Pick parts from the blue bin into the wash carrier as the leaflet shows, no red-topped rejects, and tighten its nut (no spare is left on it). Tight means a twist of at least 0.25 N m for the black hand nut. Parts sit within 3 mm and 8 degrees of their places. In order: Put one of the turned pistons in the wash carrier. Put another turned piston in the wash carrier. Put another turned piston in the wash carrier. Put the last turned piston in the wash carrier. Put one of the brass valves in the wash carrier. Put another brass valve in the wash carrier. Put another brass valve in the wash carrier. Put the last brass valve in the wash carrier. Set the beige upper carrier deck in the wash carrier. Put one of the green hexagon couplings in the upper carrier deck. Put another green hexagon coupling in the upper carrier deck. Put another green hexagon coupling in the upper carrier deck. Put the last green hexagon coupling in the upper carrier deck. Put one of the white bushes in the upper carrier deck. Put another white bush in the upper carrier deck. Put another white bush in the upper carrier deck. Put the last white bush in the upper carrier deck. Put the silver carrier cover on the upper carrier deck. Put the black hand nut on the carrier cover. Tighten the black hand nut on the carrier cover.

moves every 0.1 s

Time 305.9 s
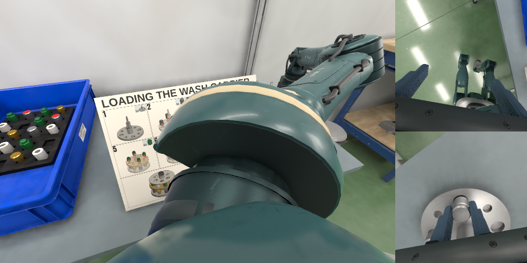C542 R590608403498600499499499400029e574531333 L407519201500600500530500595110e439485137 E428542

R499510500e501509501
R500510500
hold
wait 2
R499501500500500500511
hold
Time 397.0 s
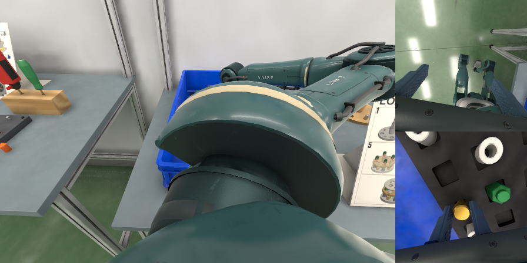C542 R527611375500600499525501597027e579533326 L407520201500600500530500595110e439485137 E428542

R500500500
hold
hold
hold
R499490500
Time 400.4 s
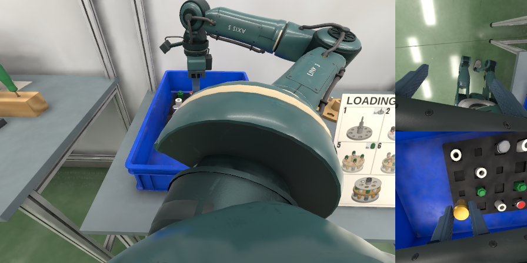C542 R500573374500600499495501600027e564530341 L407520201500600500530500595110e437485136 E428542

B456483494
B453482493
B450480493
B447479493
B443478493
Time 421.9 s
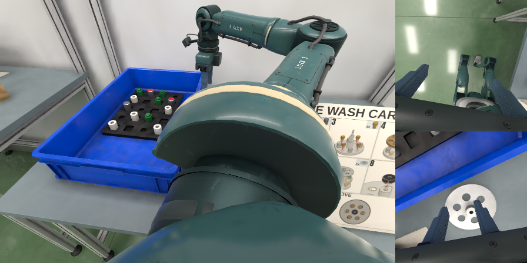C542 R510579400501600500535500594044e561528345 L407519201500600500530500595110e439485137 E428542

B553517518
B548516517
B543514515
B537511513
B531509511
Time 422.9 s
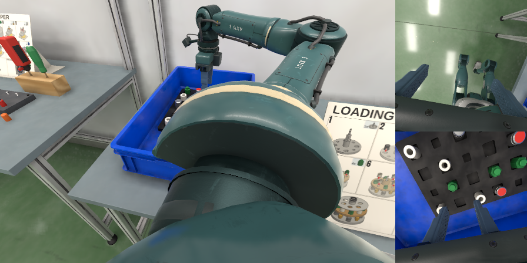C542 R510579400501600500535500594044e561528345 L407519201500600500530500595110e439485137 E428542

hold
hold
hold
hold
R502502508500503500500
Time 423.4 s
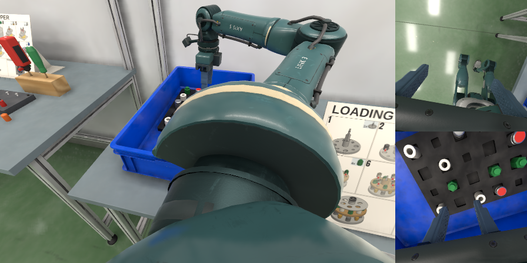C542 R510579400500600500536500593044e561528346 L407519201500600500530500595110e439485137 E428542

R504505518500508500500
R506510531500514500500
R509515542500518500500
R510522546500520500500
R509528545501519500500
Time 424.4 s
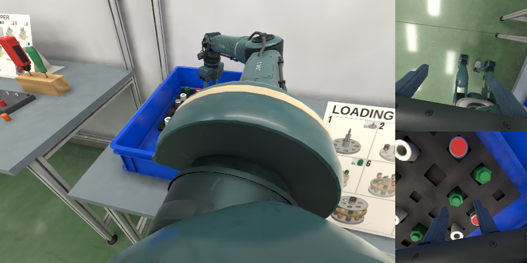C542 R515602428500600500571500571044e540537358 L407519201500600500530500595110e439485137 E428542

R500503500500501500500
hold
hold
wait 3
R501501500
hold
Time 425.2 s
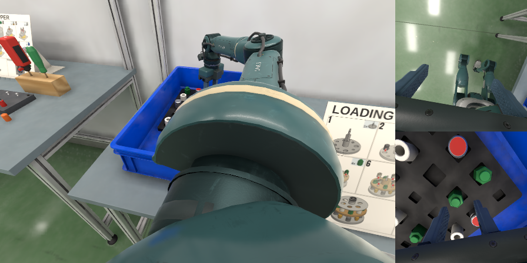C542 R516603428500600500571500570044e540537358 L407519201500600500530500595110e439485137 E428542

hold
hold
R495501499500499500500
R491504499500497500500
R492511499
R496517499
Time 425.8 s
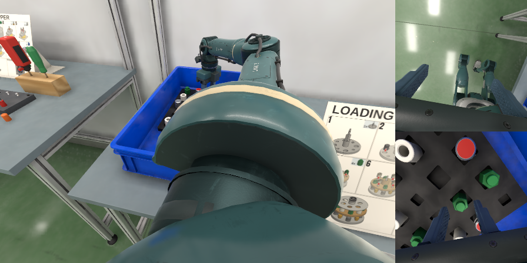C542 R513606428500600500569500572044e539537358 L407519201500600500530500595110e439485137 E428542

R499518500
R500516500500500501460
R500509500500500500460
R500502500500500500460
hold
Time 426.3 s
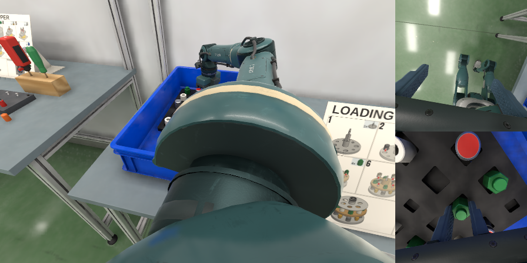C542 R513611428500600500569500572026e537539359 L407519201500600500530500595110e439485137 E428542

R500500500
hold
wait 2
R501490500
R503478499
R510464496500502500500
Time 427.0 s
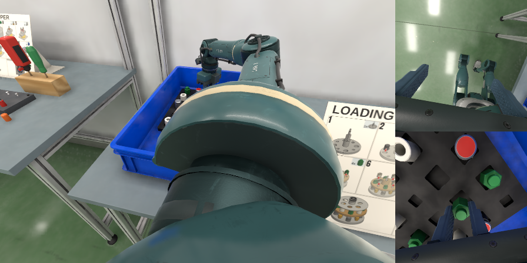C542 R514605427500600500569500572026e539537358 L407519201500600500530500595110e439485137 E428542

R520455493500504500500e524488490
R535455488500506500500e532485485
R547461484500507500500e536484481
R554465482500508500500
R555469481499509500500
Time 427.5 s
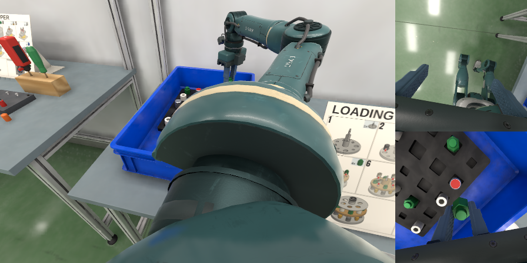C542 R537583420500600501578500563026e557529349 L407519201500600500530500595110e439485137 E428542

R553472481499508500500
R549474483500507500500
R537480487500506500500
R525486492500504499500e509497491
R512494496
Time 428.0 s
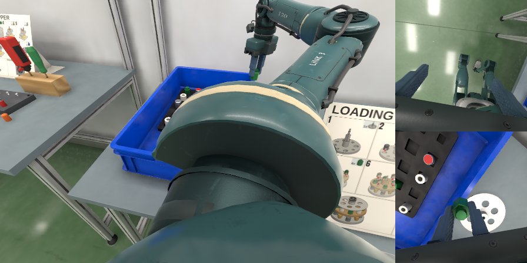C542 R557572413500600500584500554026e568523339 L407519201500600500530500595110e439485137 E428542

hold
R500500500
hold
B499500499
B493499495
B483497487
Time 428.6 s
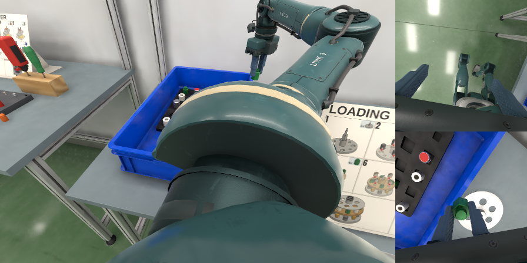C542 R557572413501600500584499554026e567523339 L407520201500600500530500595110e439485136 E428542

B471495477
R502500500500501501500 B459493469
B450492462
B443492456
B439492452
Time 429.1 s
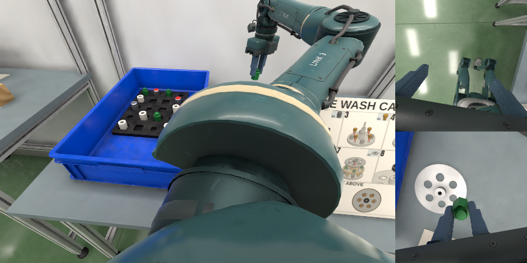C542 R557572413500600500585500553026e562523340 L407520201500600500530500595110e438485136 E428542

B437491451
B438491452
B442492455
B447493459
B455493465
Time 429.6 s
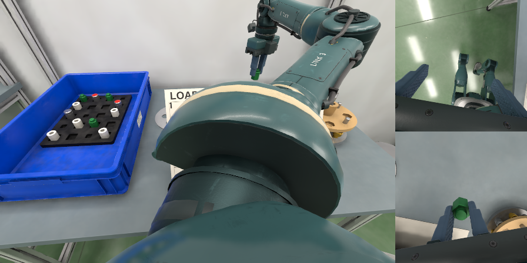C542 R557572413499600500585500553026e563523339 L407519201500600500530500595110e438485136 E428542

B465494472
B476496481
B488498491
hold
hold
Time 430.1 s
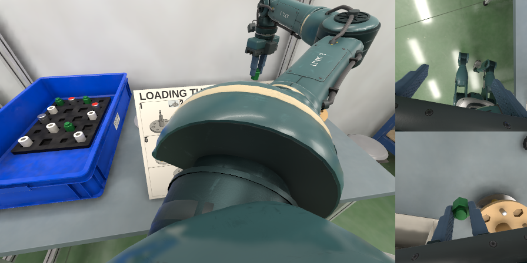C542 R557572413500600500585500553026e568523338 L407520201500600500530500595110e439485137 E428542

hold
hold
hold
hold
R501500499
R509499496500501500500
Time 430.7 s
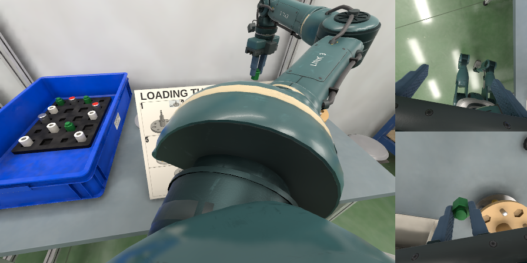C542 R557572413500600500585500553026e568523338 L407520201500600500530500595110e439485137 E428542

R520497492500503500500
R535495485500505500500
R549493479500507500500
R557492476500508500500
R560492474500508499500e516500478
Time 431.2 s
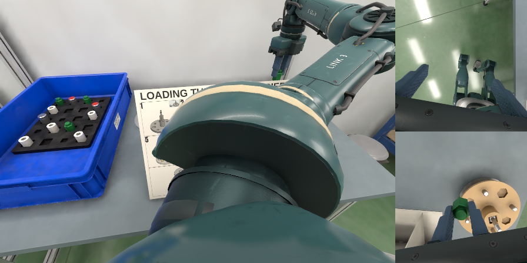C542 R578569404500600500590500544026e575521329 L407519201500600500530500595110e439485137 E428542

R561493474500508499500
R561493474499509500500
R559496475499509500500
R553503478500507499500
R541516483500505499500
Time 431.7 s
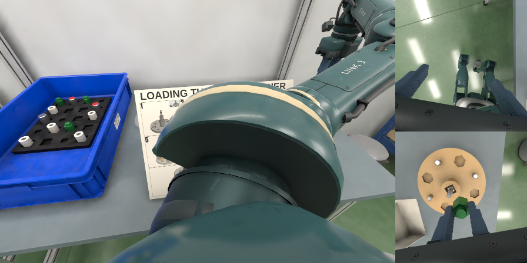C542 R610568390500600500595500530026e580522322 L407520201500600500530500595110e439485137 E428542

R528529488500504499500
R514538495
R506541498
R501535500
R500525501
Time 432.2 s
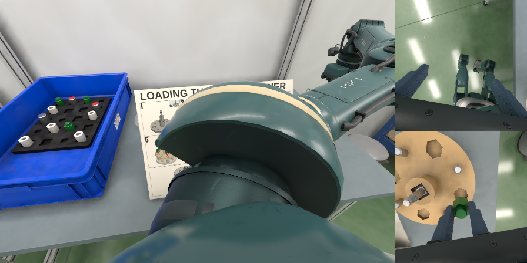C542 R618587387500600500596500526026e582532320 L407519201500600500530500595110e439485137 E428542

R500513500
R499504500
hold
hold
hold
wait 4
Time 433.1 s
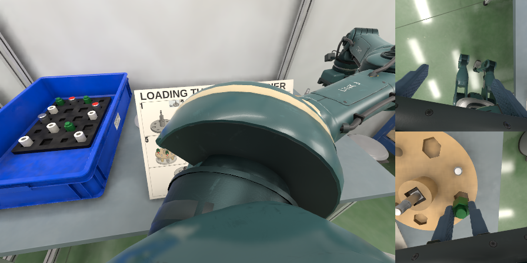C542 R618590387501600500596499526026e583534320 L407520201500600500530500595110e439485137 E428542

R500502503500500502500
R500504506
R500506505500500501500
R501507501
R501507499
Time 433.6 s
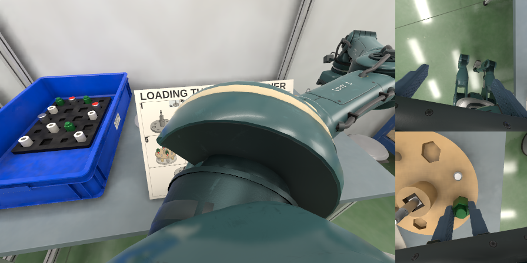C542 R618593389498600500596501526026e581536323 L407520201500600500530500595110e439485137 E428542

R500507500
hold
R500501500
hold
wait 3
R500500500500500500512
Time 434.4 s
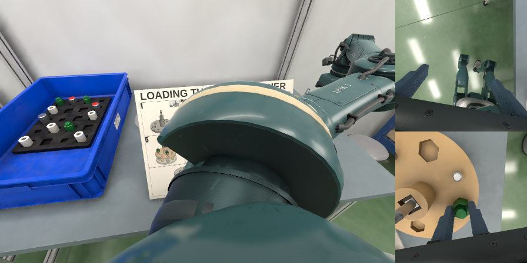C542 R618594388498600500596501526026e581537323 L407520201500600500530500595110e439485137 E428542

hold
hold
hold
R500495500
R500486500
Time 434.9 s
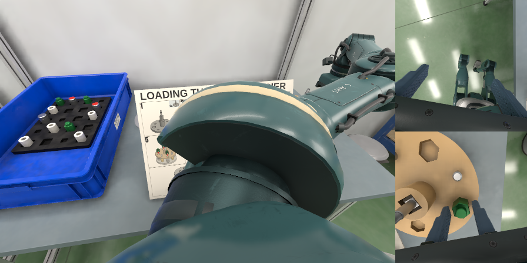C542 R618594388498600500596501526038e581536323 L407520201500600500530500595110e439485137 E428542

R499473500
R498458500
R491453503500499500500e496479503
R481457508500497500500
R468469513500496500506
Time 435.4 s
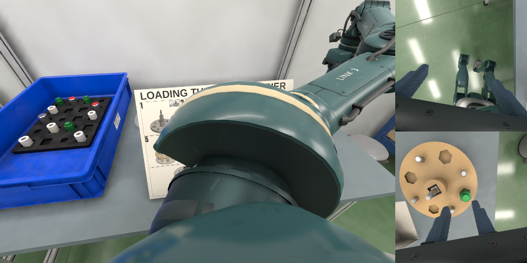C542 R614573390499600501596501528038e579526324 L407519201500600500530500595110e439485137 E428542

R454485518500494500500
R446499522500493500500
R442509524500492500500
R440513525500492500500
R441514524500492500500e490507517
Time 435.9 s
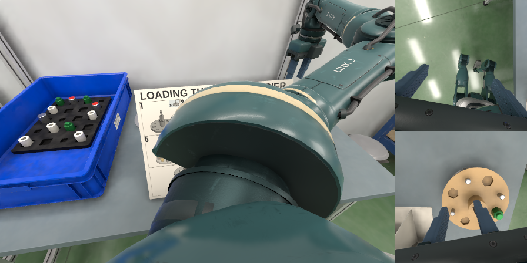C542 R585572402500600500591500541044e577523327 L407519201500600500530500595110e439485137 E428542

R442513523500492500500
R445513523500493500500
R454511519500494500500
R467507513501495500500
R482504507
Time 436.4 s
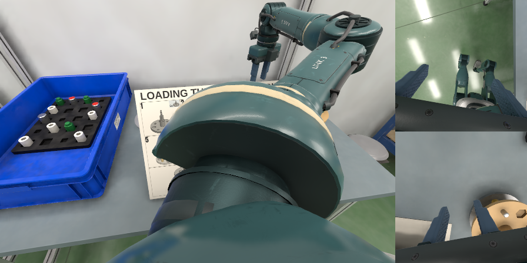C542 R559578412500600500586500552044e569525338 L407520201500600500530500595110e439485137 E428542

hold
R499500500
R500500500
hold
B503500501
B510501505
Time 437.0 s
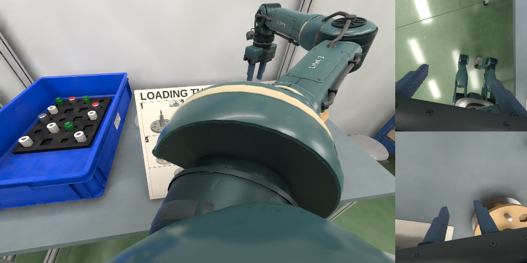C542 R557579413500600501585500552044e568525338 L407519201500600500530500595110e439485137 E428542

B519502510
B529502515
B539503520
B547504524
B553505528
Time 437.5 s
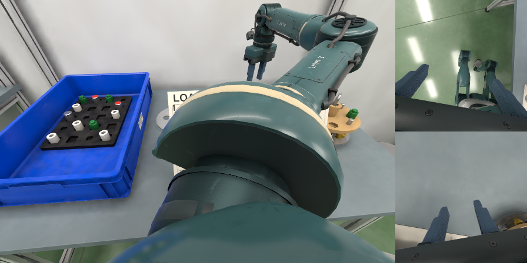C542 R557579413500600501585500552044e568525338 L407519201500600500530500595110e439485136 E428542

B559505531
B563506533
B566506534
B567506534
B566506535
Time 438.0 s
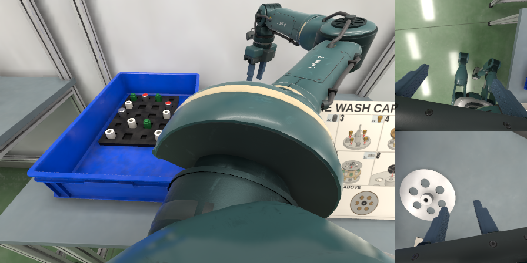C542 R557579413500600501585500552044e568525338 L407519201500600500530500595110e439485137 E428542

B564506534
B560506532
B555505528
B549504525
B542504522
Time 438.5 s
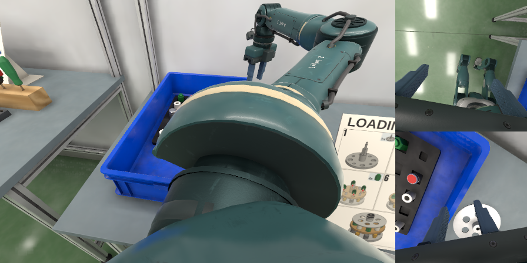C542 R557579413501600500585499552044e569525338 L407520201500600500530500595110e440485137 E428542

B534503518
B524502512
B514501507
hold
hold
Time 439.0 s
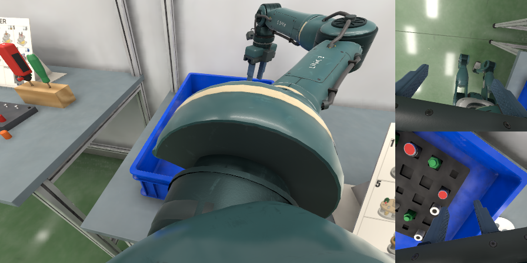C542 R557579413501600500585499552044e569525338 L407520201500600500530500595110e440485137 E428542

R491502504500499500500 B500500500
R478504509500497500500
R460507516500494500500
R448509521500492500500
R441511524500492500500
